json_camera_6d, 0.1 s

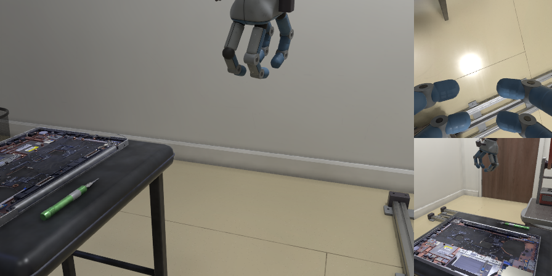R 89 -112 624, 8 82 56, 59 -50 64, 34, tips 18 -29 131, 18 21 131, -18 21 131, -18 -21 131. Camera 751, 0 -94 -34
{"arm": {"position": [0.089, -0.112, 0.624], "rotation": [-0.806, -0.280, 0.522, 0.587, -0.496, 0.640], "gripper": 0.034, "thumb": [0.018, -0.029, 0.131], "index": [0.018, 0.021, 0.131], "middle": [-0.018, 0.021, 0.131], "ring": [-0.018, -0.021, 0.131]}}

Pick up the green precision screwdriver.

{"arm": {"position": [0.039, -0.103, 0.618], "rotation": [-0.940, -0.139, 0.311, 0.333, -0.572, 0.750], "gripper": 0.025, "thumb": [0.018, -0.023, 0.131], "index": [0.018, 0.017, 0.131], "middle": [-0.018, 0.017, 0.131], "ring": [-0.018, -0.017, 0.131]}}
